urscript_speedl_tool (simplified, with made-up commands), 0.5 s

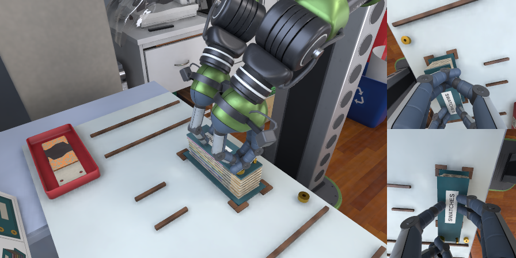R 26 352 451, 0 100 -1, 69 0 72, 20, tips 0 -19 146, 12 17 146, -12 17 146. L 66 347 354, 1 100 0, -96 1 -28, 0, tips 0 -7 137, 12 8 140, -12 3 141. Base. Camera 446, -2 60 80, 100 3 0

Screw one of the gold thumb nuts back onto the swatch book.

right: speedl(in_tool([-0.002, 0.000, 0.000, 0.00, 0.00, 0.00]), a=5)
right: rq_move(215)
right: set_thumb([0.000, 0.000, 0.000])
right: set_index([0.000, 0.000, 0.000])
right: set_middle([0.000, 0.000, 0.000])
left: speedl(in_tool([0.002, -0.001, 0.000, 0.00, 0.00, 0.00]), a=5)
left: rq_move(255)
left: set_thumb([0.000, 0.014, 0.012])
left: set_index([0.000, -0.005, 0.006])
left: set_middle([0.000, -0.009, 0.007])
set_base([-0.001, 0.000, 0.003])
